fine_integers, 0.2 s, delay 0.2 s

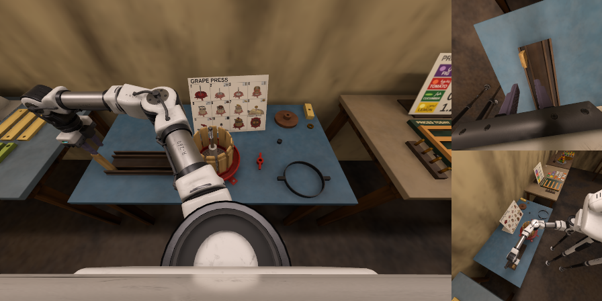R 615 514 962, -1 0 -100, 100 -4 -1, 32. Base. Head 0 54. Camera 243 0 1466, 58 0 -81, 0 -100 0
61498,51421,96175,-22615,-21754,133,3178,0,0,0,11,9508

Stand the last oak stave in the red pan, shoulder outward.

61581,55072,94507,-22354,-22096,36,3178,21,7,1,21,9502
